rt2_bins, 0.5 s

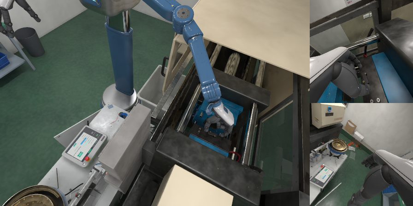R 679 15 1008, 0 0 -100, 100 0 0, 136, tips 21 -15 175, 30 148 177, 6 149 178, -18 150 173, -40 147 146. L 565 1141 713, 24 4 -97, 17 -99 0, 45, tips 22 -20 176, 22 -112 178, 9 -62 106, -14 -57 94, -31 -55 85. Camera 1090 928 1545, -52 -18 -83, -46 88 10

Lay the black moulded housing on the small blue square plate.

0 128 128 128 128 128 128 0 128 128 128 128 128 128 128 128 128 128 128 128 128 128 128 128 128 118 128 128 128 170 128 128 128 128 128 128 128 128 128 128 128 128 128 128 128
